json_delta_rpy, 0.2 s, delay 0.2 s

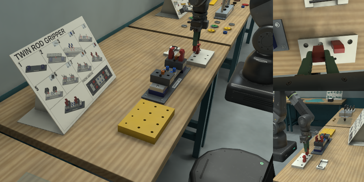R 382 -98 99, 0 0 -100, 1 -100 0, 25. Base. Camera 53 1173 616, 39 -75 -53, -88 -47 1

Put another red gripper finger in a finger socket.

{"arm": {"position": {"x": 6.4, "y": 44.9, "z": 28.0}, "grip": 0.00}}
